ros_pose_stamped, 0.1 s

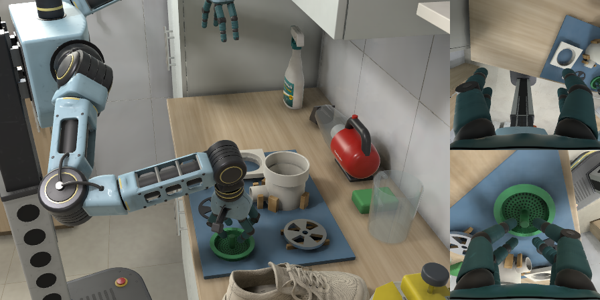R 305 -499 53, 18 18 -97, -70 72 0, 23, tips 19 -20 131, 19 20 131, -19 20 131, -19 -20 131. L 493 -22 346, 0 0 -100, 0 -100 0, 112, tips 19 66 131, 19 -66 131, -19 -66 131, -19 66 131. Camera -80 -1257 790, 37 77 -53, 90 -43 0
right_pose: {position: {x: 0.3052, y: -0.4993, z: 0.0532}, orientation: {x: -0.374, y: 0.919, z: 0.048, w: 0.118}}
right_gripper: {position: 0.0232}
right_thumb: {thumb_x: 0.0186, thumb_y: -0.0198, thumb_z: 0.1308}
right_index: {index_x: 0.0186, index_y: 0.0196, index_z: 0.1307}
right_middle: {middle_x: -0.0186, middle_y: 0.0201, middle_z: 0.1311}
right_ring: {ring_x: -0.0186, ring_y: -0.0197, ring_z: 0.1306}
left_pose: {position: {x: 0.4927, y: -0.0219, z: 0.3459}, orientation: {x: -1.000, y: 0.000, z: 0.001, w: 0.001}}
left_gripper: {position: 0.1117}
left_thumb: {thumb_x: 0.0186, thumb_y: 0.0661, thumb_z: 0.1310}
left_index: {index_x: 0.0186, index_y: -0.0661, index_z: 0.1310}
left_middle: {middle_x: -0.0186, middle_y: -0.0661, middle_z: 0.1310}
left_ring: {ring_x: -0.0186, ring_y: 0.0661, ring_z: 0.1310}

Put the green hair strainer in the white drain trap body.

right_pose: {position: {x: 0.3052, y: -0.4993, z: 0.0533}, orientation: {x: -0.373, y: 0.919, z: 0.048, w: 0.117}}
right_gripper: {position: 0.0177}
right_thumb: {thumb_x: 0.0186, thumb_y: -0.0158, thumb_z: 0.1309}
right_index: {index_x: 0.0186, index_y: 0.0156, index_z: 0.1307}
right_middle: {middle_x: -0.0186, middle_y: 0.0151, middle_z: 0.1311}
right_ring: {ring_x: -0.0186, ring_y: -0.0157, ring_z: 0.1306}
left_pose: {position: {x: 0.4927, y: -0.0219, z: 0.3458}, orientation: {x: -1.000, y: 0.000, z: 0.000, w: 0.001}}
